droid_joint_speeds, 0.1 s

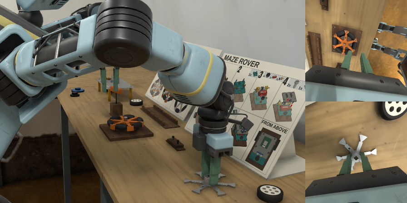R joints -18 128 27 99 111 -59 28, 511 -401 22, 0 0 -100, 0 -100 0, 27. L joints 140 19 -88 116 -71 89 6, 373 20 162, 0 0 -100, -100 3 0, 26. Torso joints 330. Base. Camera 75 -1125 430, 35 90 -26, 93 -36 2

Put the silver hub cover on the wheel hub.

[0.06, -0.01, 0.01, 0.01, 0.02, -0.06, -0.01, 0.82, 0.00, 0.00, 0.00, 0.00, 0.00, 0.00, 0.00, 0.76, 0.000, 0.000, 0.000, 0.00]
